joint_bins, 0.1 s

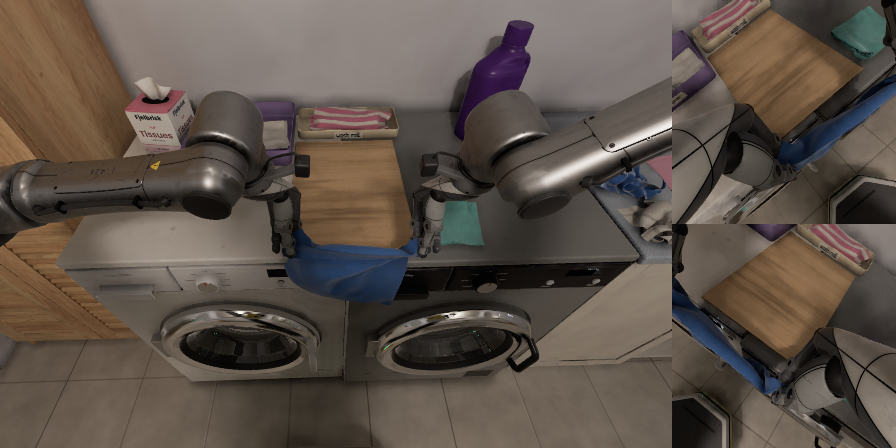R joints 113 64 -126 139 71 -40 94, 468 -148 105, -44 9 -89, 89 16 -43, 0, tips 18 45 135, 26 55 136, 6 54 135, -11 51 131. L joints 61 51 -59 137 70 -91 88, 468 77 103, -45 -9 -89, -89 16 43, 0, tips 18 -45 135, 24 -56 136, 7 -51 136, -11 -52 131. Torso joints 703. Base. Head 0 49. Camera 133 0 549, 66 0 -75, 0 -100 0

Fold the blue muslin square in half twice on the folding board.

126 125 127 124 126 130 129 0 128 128 128 128 128 128 128 128 128 128 128 128 127 127 126 124 126 130 125 0 128 128 128 128 128 128 128 128 128 128 128 128 128 128 128 128 128 128
